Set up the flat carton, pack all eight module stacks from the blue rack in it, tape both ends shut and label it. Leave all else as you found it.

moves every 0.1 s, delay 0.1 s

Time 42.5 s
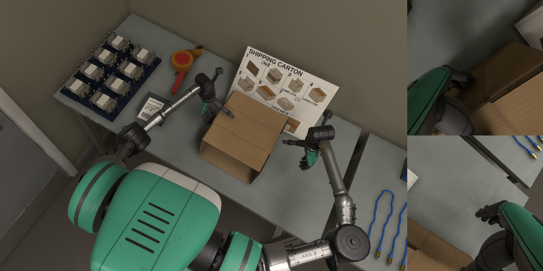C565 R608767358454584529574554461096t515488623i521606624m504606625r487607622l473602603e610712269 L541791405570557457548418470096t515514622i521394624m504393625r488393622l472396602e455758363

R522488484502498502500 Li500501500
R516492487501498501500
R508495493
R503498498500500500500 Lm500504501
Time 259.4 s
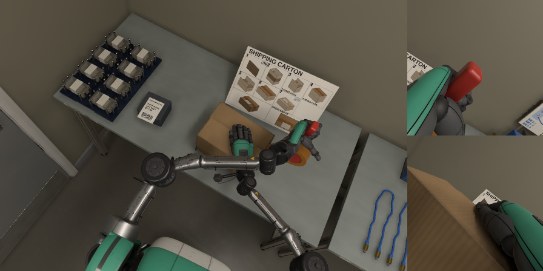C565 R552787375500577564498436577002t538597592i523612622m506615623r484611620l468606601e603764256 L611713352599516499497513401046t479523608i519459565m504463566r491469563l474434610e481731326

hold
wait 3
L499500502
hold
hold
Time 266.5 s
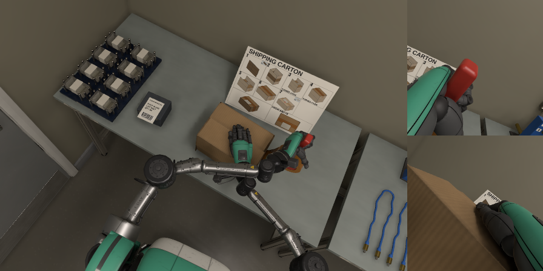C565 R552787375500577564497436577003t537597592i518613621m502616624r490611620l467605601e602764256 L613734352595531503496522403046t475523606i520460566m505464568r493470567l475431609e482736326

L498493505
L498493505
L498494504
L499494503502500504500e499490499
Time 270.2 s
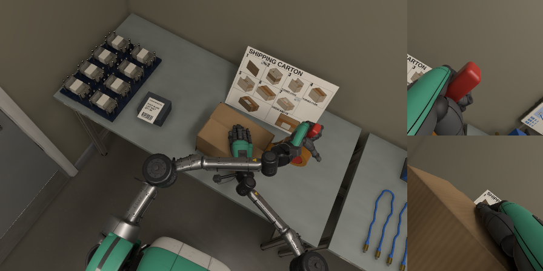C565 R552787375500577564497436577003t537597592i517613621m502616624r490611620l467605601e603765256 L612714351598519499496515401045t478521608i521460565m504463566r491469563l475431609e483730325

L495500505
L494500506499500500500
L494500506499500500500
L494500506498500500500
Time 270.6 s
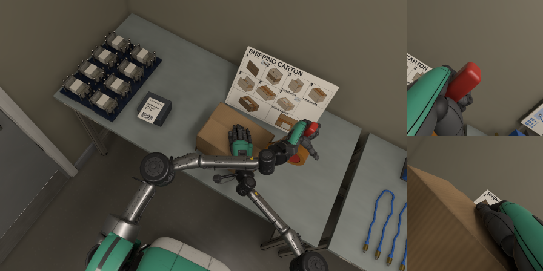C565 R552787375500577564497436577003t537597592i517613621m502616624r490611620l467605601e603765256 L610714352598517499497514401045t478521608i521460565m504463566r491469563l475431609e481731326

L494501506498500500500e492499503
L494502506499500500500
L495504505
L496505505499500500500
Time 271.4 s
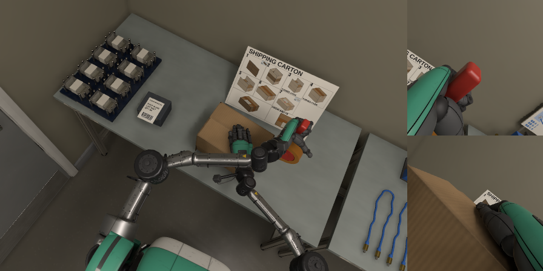C565 R552787375500577564497436577003t537597592i517613621m502616624r490611620l467605601e603764256 L605716355599515499497512401045t478521608i521460565m504463566r491469563l475431609e476733329

L498507504499500501500e496500501
Ri504497502m503494501r495500500 L500508503
Ri507496502m505493501r492499500 L501508503498500501500
Ri507495502m506492501 L501510503
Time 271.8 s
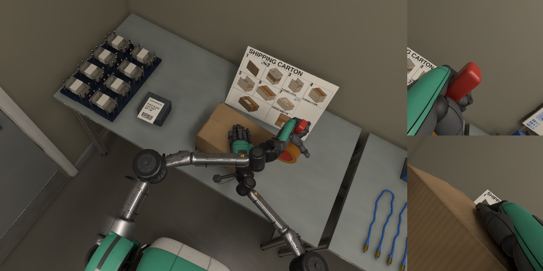C565 R552788374500577563497437577005t537596592i519614620m503618623r489613619l467605601e603764256 L605718356599516499497512401044t478521608i521460565m504463566r491469563l475431609e475734329

Ri507491504m505486503r493494502 L500507503498500501500
Ri505489505m503487503r497490503 L499507504t503505499i500498498
Ri502488505m500487503r501488504 L497506506t506505500i500497499l500499500
Ri499488505m497488503r505489504 L496505507t507506500m500499498l500499499
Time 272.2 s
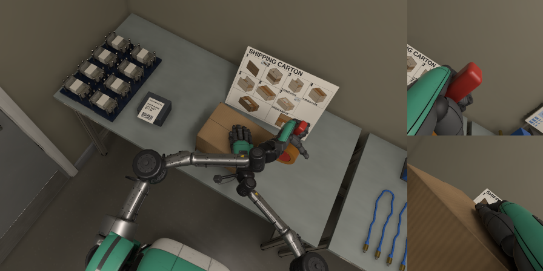C565 R552788374500577563498437577005t538596593i523614620m507617622r483613619l467606601e603764256 L604719355598518498496511401046t480522609i521460565m504463566r491469563l475431609e475734329

Ri497488505m495489503r507490503 L495505508497500498500t505506498i499497498
Ri496488505m493490504r508491503 L495504507t502504497i499498496l501499499
Ri495487504m493491504r508491503 L496504507t499503497i499499495
Rm494491504r507491503 L496504507
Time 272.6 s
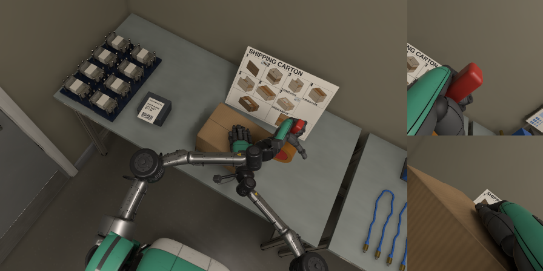C565 R552787374500577564497436577004t537596593i519613621m502616623r488612620l467606601e603764256 L602719357598518498496510401053t485529607i520459566m504463566r491468563l476430608e472734330

Ri498489504m497489503 L497504508e495503502
Ri500491504m500487503r503492503
Ri502492503m502487503r500493503 L500504506
Ri504494503m504487503r498493502 Lt501498502i501498497
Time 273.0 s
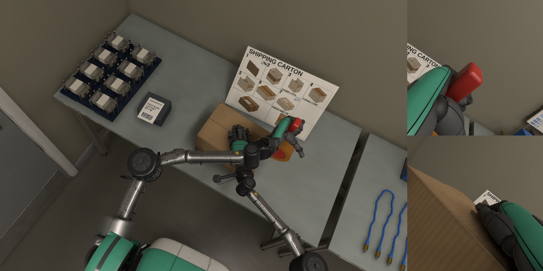C565 R552787374500577564497436577003t537596593i518612621m502615624r489611621l467606601e602764256 L601719358598518498496510401052t484528606i520459565m504463566r491468563l476429608e471734331

Ri505494503m504487503r496493502 Lt502498503i502498497l500499499
Ri505495502m504487503r495495501 Li503498497
Rt502500499i504493503r493495501 Lt499498501i502499496l501499499
Rt503501499i502492503r493495501 Lt497497501
Ri501493503m501486503r495494501 Lt497497500i500499495l500499499
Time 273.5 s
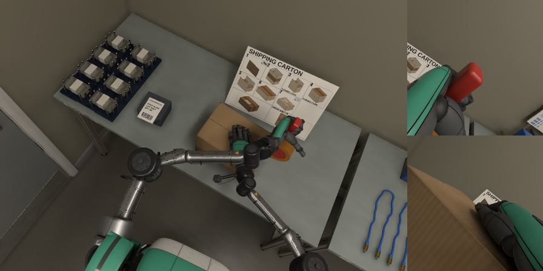C565 R552787374500577564497436577004t538596592i522613621m505616624r485612620l467606601e603764256 L601719358598518498496509401049t485525610i522459566m504463566r492468563l477428607e471734331

Rt501500499i499493503m500486503r498494502
Rt497500500i498494503m498486503r502494503
Rt497500500i497493503m498486503r506494503 Lt496503496i499498498
Rt502500499i497491503m497486503r508494503 Lt493502496i498497498l500499499
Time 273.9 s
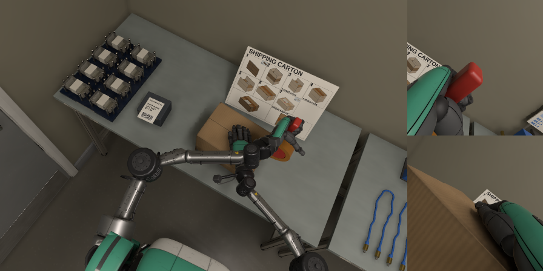C565 R552787374500577564497436577004t539596592i520614621m504616623r484612620l467606601e603764256 L600719358598518498496509401045t483522610i521460565m504463566r492468563l477427606e471734331

Rt504500498i497488505m498486503r508492503 Lt491501495
Rr508491503 Lt493502494i498498497l501499499
Rt503500499i499491504r506489503 Lt496506493i499499496l501499499
Rt503501499m500487503r504490502 Lt501506497i500499495
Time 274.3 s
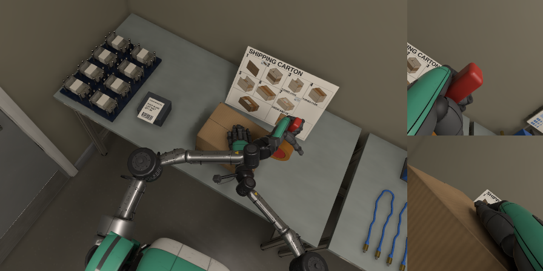C565 R552787374500577564497436577003t542596590i519614621m503616623r490612620l467606601e602764256 L600719358598517498496509401045t475521607i519459566m504463566r491468563l477426605e471734331

Rt504501498i501491504m501487503r501492502
Ri501489505r498492502
R501516501t501500499i502487505m501487503r496492502
R501513501495500501500t501500500m501487503r494491502
R501509501t501500500r494491503
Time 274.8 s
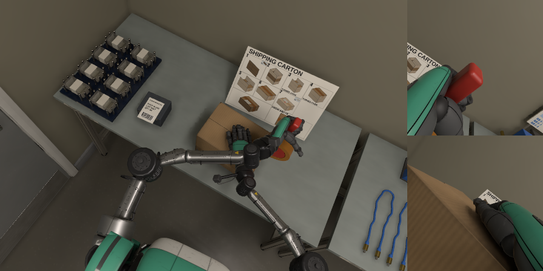C565 R552787374500577564497436577002t546597588i520613621m503616623r488612620l467606601e603764256 L600720358598518498496509401048t478524607i519459566m504463566r491468563l478426604e471734331

R501503502496501501500m502488503r494491503 L502503503499500498500
R500498501497501501500i501489504r497493503 Lt502501500i502498497
R499494501499500501500m501490503r500496502 Ll501499499
R498490500501500501500i500495502m500494502r505502500 Li503499496
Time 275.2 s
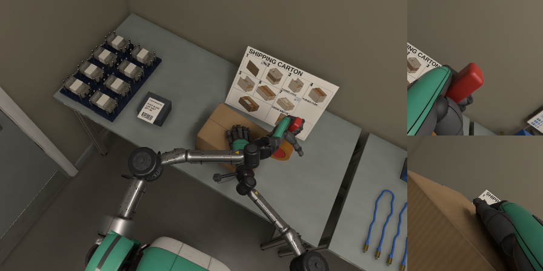C565 R552786375500577563498437577000t547597588i521608623m505610625r483606622l467606601e603763256 L601720358598517498497509400048t478524607i520459566m504463566r491468563l478426604e471734331

R496487498503500501500i499498501m498500501r507507498 Ll500499499
R493487496504500501500i499505498m498507499r504506498 Lt500499501i501500494
R490493490t499500500i500507497m499508498r500503498e503500497 Lt500499501i499499494l500499499
R487498483i501507497l501499501
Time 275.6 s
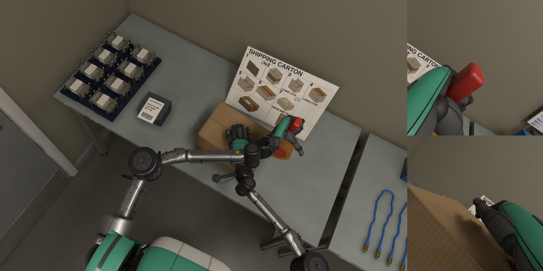C565 R549781374499574567498433574000t547598588i520604625m503609626r489611621l467605601e603764256 L601720359598518498496510401048t480524607i522460565m504463566r492468563l478425603e471734331

R486501480t499500501i501507497
R485502480i501506498l500499500
R486502480t499500501l500501499
R486502481t498500501l499501499
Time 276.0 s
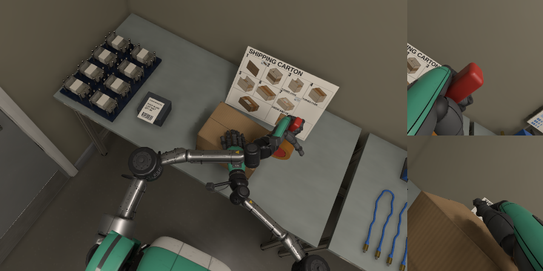C565 R544781365499574567499433574000t546597589i521610623m503613625r487611620l468604603e604765253 L601720359598518498496510401048t480524608i521460565m504463565r492468563l478424602e471734331

R489503484t497499501e502501497
R492505488498500500500t497499501
R496507493t497499501
R498510497498500500500
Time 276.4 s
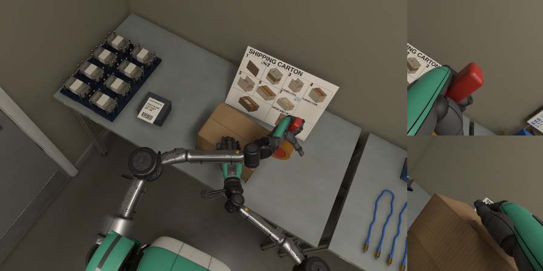C565 R540782359499575566499434575000t543597590i521612622m504613625r487611620l468603603e605766252 L601720359598518498496510401048t480524608i521460565m504463565r492468563l478424602e471734331

R500511499498500500500t501500500
R500510499t502501499
R501510498499500500500t503501499
R501510498499500500500
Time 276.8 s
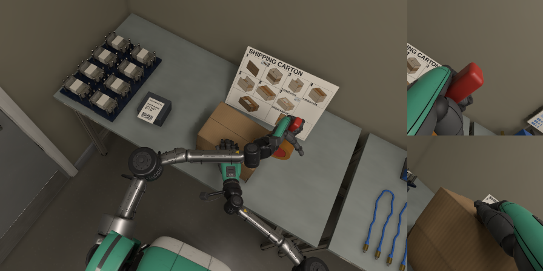C565 R539786358499576565499435576001t543597590i521612622m504613625r487611620l468603603e605767251 L601720359598518498496510401048t480524608i521460565m504463565r492468563l478424602e471734331

R501509499498500500500t500500499m501499500
R501509500t498499501i501498501m501495501r500499501
Ri501495502m501491502r500497502
Rt500499501i501491504m501487503r500495503
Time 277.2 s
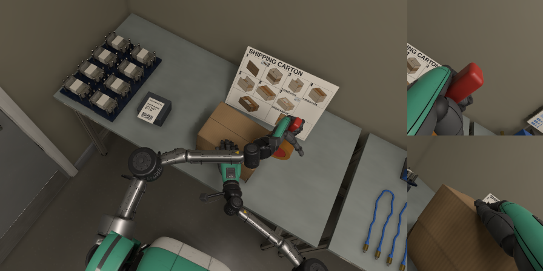C565 R540788357499576565498435576004t543597590i522615620m504618623r487614619l468603603e605769251 L601720358598518498496510401048t480524607i521460565m504463565r492468563l478424602e471735331

R501507501t501500499r500492503
Rt502501499i500493503m500487503r499491503 Lt501501500i500497498
Rt502501499i499491504m499487503r499491502 Li499497499
Ri498491503m498488503r498492502 Lt502500501
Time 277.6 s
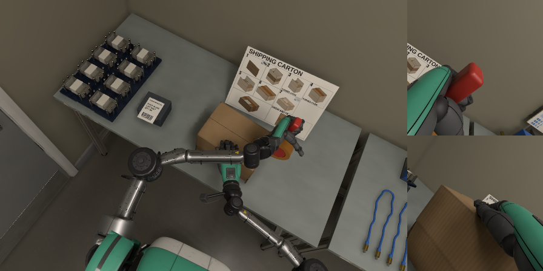C565 R540787358499576566498434576001t544597590i522612622m505614624r487611621l468603603e605769250 L601720358598517498496510401048t480524608i521459566m504463566r492468563l478424602e471735331

Rt499500500i498492503m498489503r498494501
Rm498490503r498496501 Li500499496
Ri499494502r499498500 L500502502t499501499i501500494l500499499
Rm499491503r500500501 L498501503498500498500
Rt501500499i500495502m500491503r501501500 L496500505498500497500e495503502
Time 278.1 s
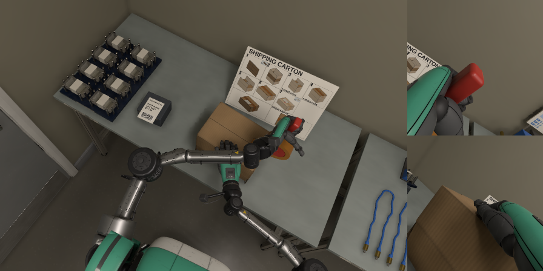C565 R539787358499575566498434575000t544597590i521611622m503613624r486609621l468603603e605769250 L601720358599517498496509401049t482524608i520459566m504463566r491468563l478424602e471735331

Rm501490503r502502500 L494500507i500498497
R502509501t502500499i501495502m502488503 L493499508499500497500t501501500
Rm502487503 L492499508499500496500t502502500
Rt502500499i501495502r500498501 L492499508498500496500t502502499
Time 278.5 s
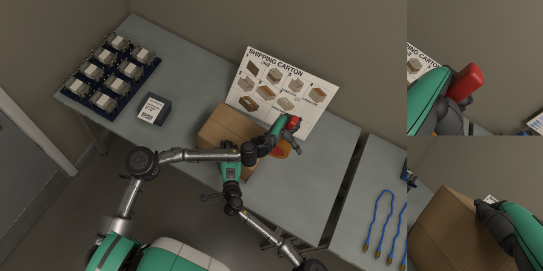C565 R540787357499575566498434575002t545597589i522613621m504615624r488613620l468603603e605769250 L598719360599515498497509400048t481524608i520459566m504463566r492468563l478423601e468735332

Rm500487503r499497501 L491499509498500497500t500501499
Ri499495502m499487503r498496501 L491499508499500497500i500499496
Ri498495502m498487503 L491499508499500497500
Ri497495502m497487503r497497500 L491499508499500497500e493514503
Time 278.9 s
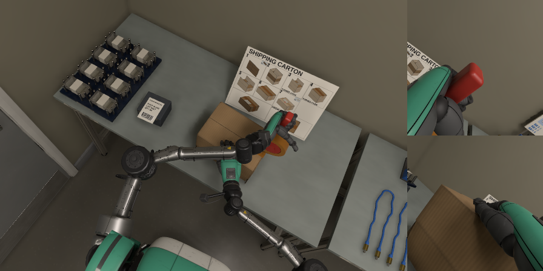C565 R540787357499575566498434575001t546597588i523613621m505615624r488612620l468603603e605769250 L595718363599512498497507400050t482526607i520459566m504463566r492468563l478423601e465737333

Ri497495502m497487503r498496500 L491499509499500497500
L491499509499500497500
Rr501497501 L491499509499500497500
Ri501495502m500487503r503497502 L491499508499501497500e491504502
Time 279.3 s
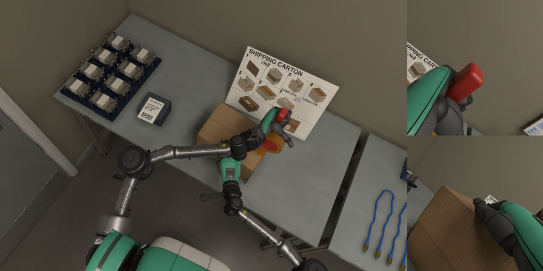C565 R539787357499575566498434575001t546597588i520612621m503615624r485611619l468604603e605769251 L590717366600510498498507400050t482526607i520459566m504463566r492468563l478423601e462740334

Ri502494502m502487503r505495503 L491500508
Ri503494502m503487503r505495503 L491500508500500498500e491503501
Ri503494503r504496503 L492501507499500498500
Ri501495503r502497502 L491501507499500498500
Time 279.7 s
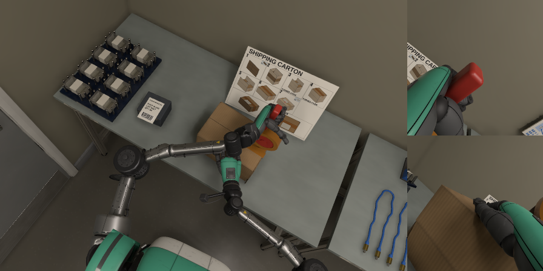C565 R540787358499575566498434575001t546597588i522612621m504614624r488610621l467604602e605769250 L587716368600508498497506400050t482526607i520459566m504463566r492468563l478423601e459741334

Ri499495502m499487502r499498501 L491501508e491503502
Ri496495502m497487502r496500499 L491501509499500498500
Ri494496502m495487502r494504497 L491501510e491503501
Ri494497501m495487503r493504497 L492500509
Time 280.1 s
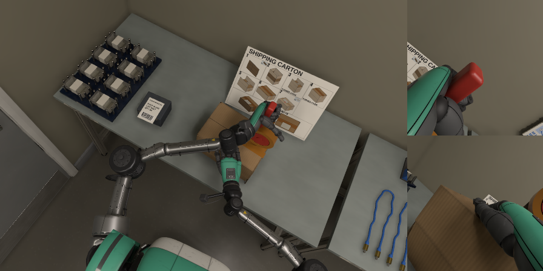C565 R540787357499575566498434575000t546597588i523611622m505614624r488611621l467604602e605769250 L583716370600506498498506400049t482525607i520459566m504463566r492468563l478423601e455741335

Rr495504497 L492501508
Ri498495502m498488503r501499500 L492500507499500498500
Ri502494502m501487503r504497502 L492500507e491502501
Ri505495502m504487503r505497502e500497501 L492501508
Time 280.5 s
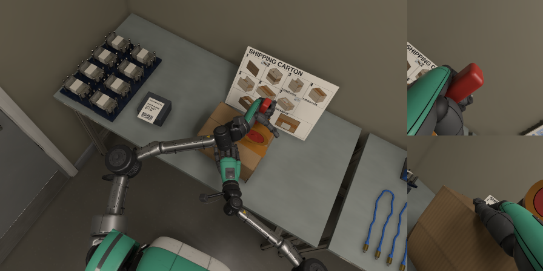C565 R539787358499575566498434575002t546597588i518613621m501615624r482615618l467604602e605769251 L579716373600505498498505400049t482525607i520459565m504463565r492468562l478423601e452742335

Ri507493503m506486503r503498501 L492501509
Ri507494503m506486503r502497501 L491500509499500498500
Ri504494503r501498501 L490500509
Ri500495502m500487503r500498501 L491500508
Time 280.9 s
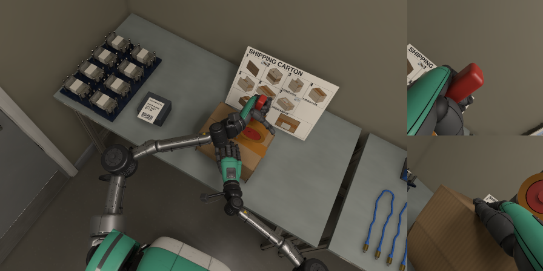C565 R540787358499576566498434576001t546597588i524612621m506614624r487612620l467604602e605768250 L576716376600505498498505400049t481526607i520459565m504463565r492468562l478423601e449741335

Ri495494502m496487503r499497501 L491500508
Ri492494502m493487503r498497501 L491500508
Ri492495502m493488503r498497501 L490500508499501499500
Ri492495502m493488503 L491501508
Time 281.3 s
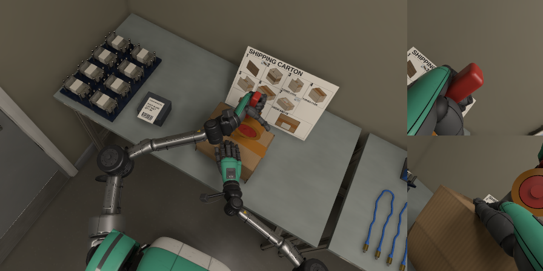C565 R540787357499575566498434575001t546597588i522612622m505614624r487611620l467604602e605768250 L571716379600504498498504400049t481525607i520460565m504463565r492468562l478423601e445742335

Ri495494502m496488503r501497501 L494501507499500499500e494501500
Ri499494502m499488503r503497501 L497501504
Ri504494503m503488503r505497501
Ri507493503m506487503r507497501
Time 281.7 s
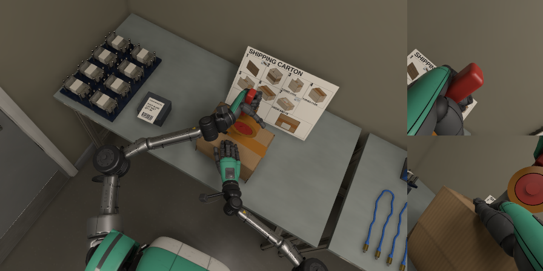C565 R539787358499575566497434575001t546597588i517612621m500614624r485611620l467604602e605768251 L568715381600503498498504400049t482525607i520460565m504463565r492468562l478423601e443742335

Ri507494503m507487503r506497501
Ri507494503m506487503
Ri503494502m502487503r499498501 L500501502
Ri499495502m498487503r494498501 L499501503
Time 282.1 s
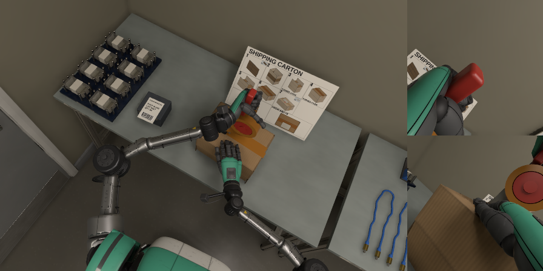C565 R540787358499575566499434575000t546597588i525612622m508614624r492611620l467604602e605768250 L568715381600503498498504400049t482526607i520459565m504463565r492468562l478423601e443741335

Ri494496502m494488503r492499500 L495501506499501499500e495499499
Ri492499500m493488502r492500500 L490502509498503499500
R500511500495500499500i492500499m493488502r493500499 L485503513498504499500
R502511499i493499500m494488502r496501499 L482503515498504500500e484492498
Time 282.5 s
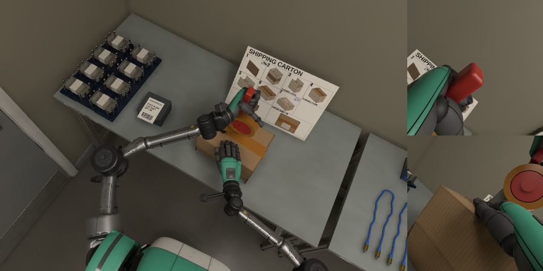C565 R539787357499575566498434575000t546597588i521611622m504613624r485611620l467604602e605768250 L566715382600503496496503400049t482526607i520460565m504463565r492468562l478423601e441740335

R503511499495501500500i497497501m497487503r501500500 L481503517497504500500
R504510500495501501500i503495503m501487503r508498501 L482502517497503499500e484489496
R504510499495501501500i507493504m505487503r508495503 L482501516497502498500
R504511499i507494503m507487503r508493503 L481501515498501497500
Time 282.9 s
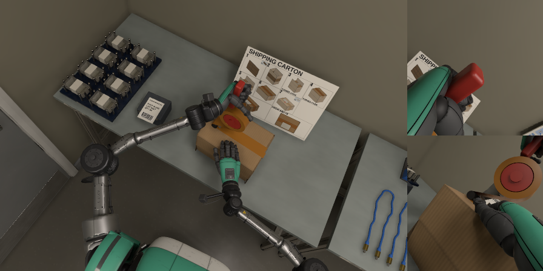C565 R539788357499577564497436577003t546597588i517615620m501617623r484613619l467604602e605768251 L558715388600504491491500400049t482526607i520460565m504463565r492468562l478423601e434736334

R502512499495501501500i507492504m506487503r507492503 L480500515498500497500e487496497
Ri505490504m503487503r504490503 L481500515498500497500
R501513500i501489505m498488503r500490503 L482499516497500496500e489494496
R501513501494500500500i497487505m493488503r494490503 L483499515497501495500e491492496
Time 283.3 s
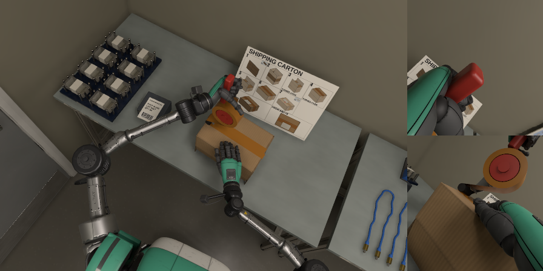C565 R540788356500577564497436577002t546597588i525613621m509616623r492612620l467604602e606768250 L551715392600501491491499400049t482526607i520460565m504463565r492468562l478423601e429733332

Ri493488504r493492502 L483500515496501493500e491496496
Ri492491503m493489503r493493502e499496501 L484500514494500492500e492497497
Ri492494502m493490503r493494501e499499503 L485497512493500491500e494488495
Ri495498500r495495501 L486497512493501491500e496477492
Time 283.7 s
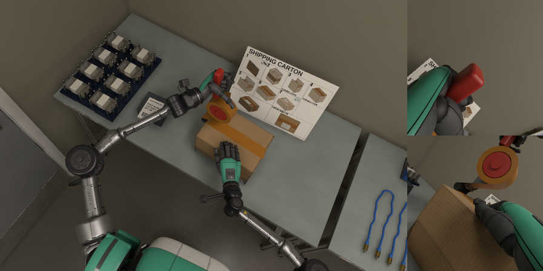C565 R539787356499577564496436577000t546597588i520611622m503614624r486610621l467604602e605766250 L543714398599492490490494401049t481526607i520460565m504463565r492468562l477423602e425730331

Ri499500500m498491503r498496501 L485495514494501491500t498498501i501498498r500499498e498477493
Ri505500501m503490504r503495502 L484497513494501491500t497497501l500499499e497487495
Ri508500501m506488504r507494503 L483497513493500491500t497497500i501498497r500499497
Ri508496502m508486503r508493503 L483497512493500492500l500499499
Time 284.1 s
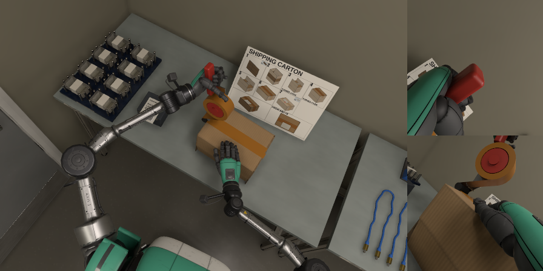C565 R539788356500577564496437577004t546597588i518615620m501618623r484613619l467604602e606767250 L536713403597479490487487402045t480521610i521459566m504463565r491468562l477423601e424723328

Ri507490504m507486504r508491503 L487497510495500493500t500503498i500499495l500499499
Ri505490504r505489504 L491498508496500495500t502504499
Ri501492504m500486503r500488504 L496499506
Ri497495502m495487503r495489503
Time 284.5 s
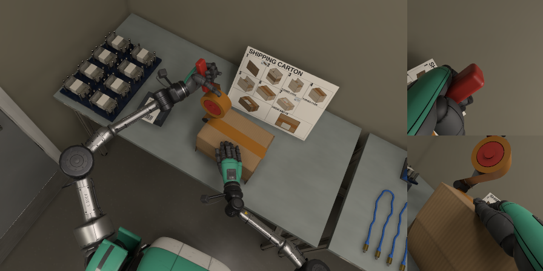C565 R540788356500577564497436577002t546597588i526613621m509616624r492612620l467604602e606767250 L530711407595469492486482403047t479523608i520460565m504463565r491468561l477422600e422723327

Ri492497501m493486503r493492502 Li500498498
Ri492494502m493487503r493494501 Lt501504498l500499499
Ri492492503m493486503r493494501 Lt502504498
Ri495492503m495486503 Lt503505497l500499499
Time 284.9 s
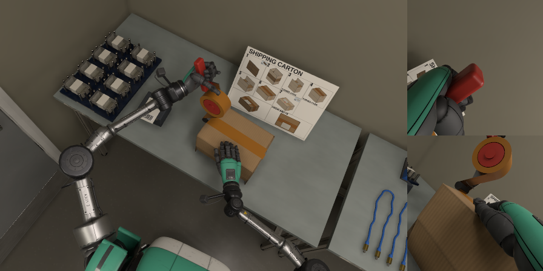C565 R539788356500577564497436577002t546597588i520614621m503615623r486611620l467604602e606767250 L529711407595468492486482403047t481523609i520459566m504463565r491468561l477421600e422723327

Ri499492503m499487503r498493502 L502500500499500500500t503504498i501498497l500499499
Ri504490505m503487503r503493503 L503499500t501501500i501499496
Ri507489505m507487503r507494503
Ri507490504m507487503r508495503
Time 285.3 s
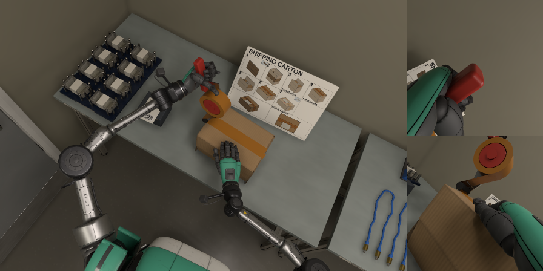C565 R539788356500577564496436577002t546597588i517613621m500616623r483611620l467604602e606767250 L529711407594468492486481403053t484528606i521459566m504463565r491468561l476420598e422723327

Ri506488505m507487503r508494503 Lt500498502i500498498
Ri504490504r504494502 Lt501497502i499498497l500499499
Ri501494503m500488503r500494502 Lt501498502
Ri496496502m494489503r494497500 Ll500499499
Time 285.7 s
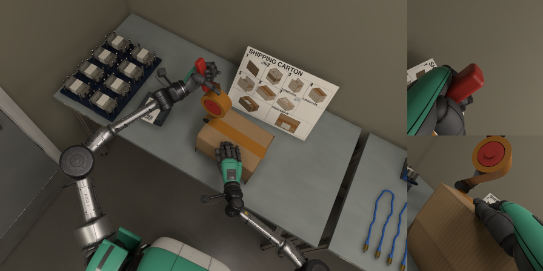C565 R540787356500577564497436577001t546597588i526612622m509614624r493611621l467604602e606767250 L530711407595468492485481403049t484525609i520459566m504463565r491468561l476420598e422723328

Ri492497501m493489503r492499499 Lt501500501i500499496l500499499
Ri492496501m493489503r492500499 L498501503499499499500i501499495l500499499
Ri493496501m493488503r492497500 L495502504497499497500e497502500
Rr495495502 L491503506496499495500
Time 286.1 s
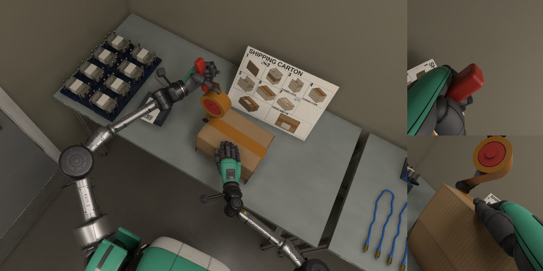C565 R539788356499577564497436577003t546597588i520614620m503617623r485613619l467604602e606767250 L529711407594468492486481403047t485523611i520459565m504463565r491468561l476419597e422723328

R503512501i500497502m499487503r500493503 L490503506495500494500
Ri505497502m503487503r506494504 L489505507495500493500
Ri508496502m507487503r508494503 L489505508495499493500
Ri507491504m507487503r508493503 L488505509495499493500
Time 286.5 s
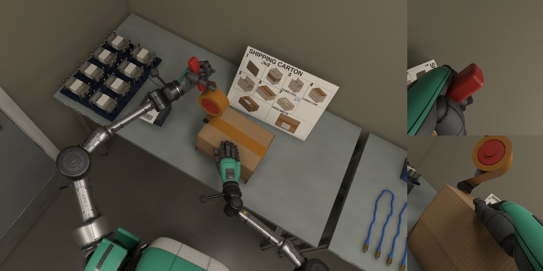C565 R539788356500577563496437577004t546597588i518616620m501617623r483613619l467604602e606766250 L524711409591460495485477404046t486522612i521460565m504463565r492468561l476418596e420725327

Ri506487505m507487503r508489503 L487505509495500493500
Ri504492504m503487503r505488503 L486506510495500493500
Ri500495503m499488503r501488503 L486506511495500493500
Ri495495502m493490504r497489503 L487506511495500493500
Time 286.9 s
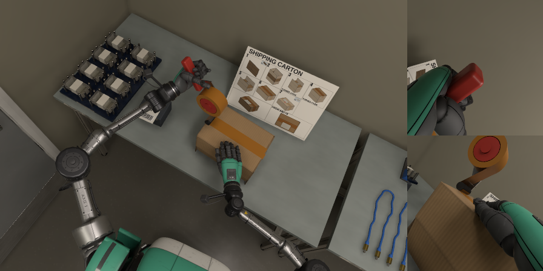C565 R541788356500577564497436577003t546597588i526614621m509616623r491612620l467604602e606766250 L520713412588452498483473405046t486522612i521460565m504463565r492468561l476418596e418728327

Ri492494502m492491504r493489503 L488506511495500494500
Ri492492503m493492504r493489503 L489506511495500494500
Ri493492503m493490503r494490503 L489507511495500494500
Ri496494502m496488503r498491503 L489507510495500494500
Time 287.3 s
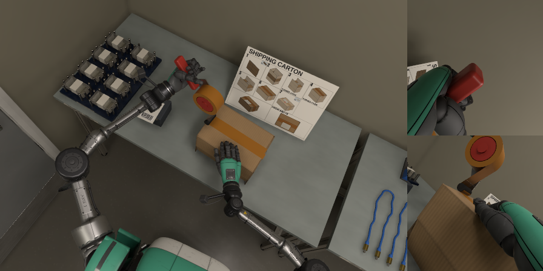C565 R539787356500577564497436577002t546597588i520612621m503616624r485610620l467604602e606766250 L513715416582443502480468407046t486522612i521460565m504463565r492468561l476418596e417730327

Ri500494502m499487503r502492503 L490507510496500494500
Ri505496502m503487503r507492503 L490507510496500495500e501500501
Ri508499501m507487503r508492503 L491507509496500495500
Ri508501500m507487503r508493502 L491506509496500495500
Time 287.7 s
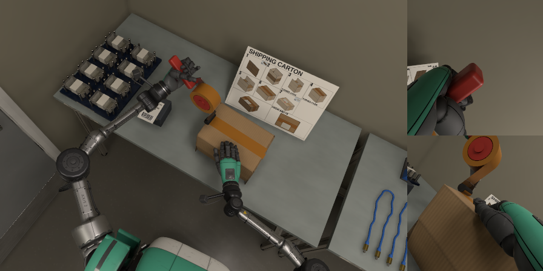C565 R539787356500577564496436577001t546597588i518612621m500615624r483611621l467604602e606766250 L508717420578437505477465409046t486522612i521460565m504463565r492468561l476418596e417732328

Ri507502499m506486503r507493502 L491509510495500494500
Ri504500500m502486503r504493501 L491510509495500495500
Ri499498501m498486503r500494501 L493512507496500495500
Ri493497501m493486503r495494501 L495511505497500496500
